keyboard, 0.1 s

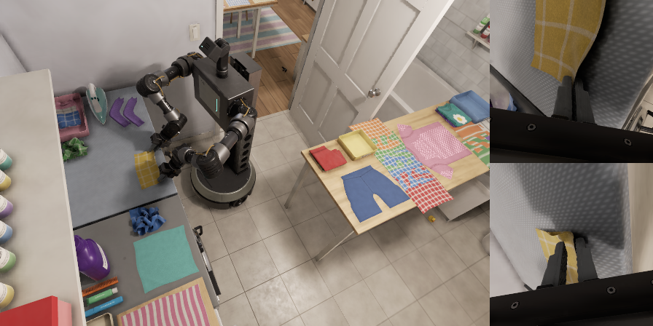R -426 1377 991, -62 74 -25, 69 67 28, 14. L -346 1378 792, -62 75 -25, 69 67 28, 2. Base. Camera 2238, 8 83 56, 100 -9 0

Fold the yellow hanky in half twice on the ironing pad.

R> a1 w1 x1
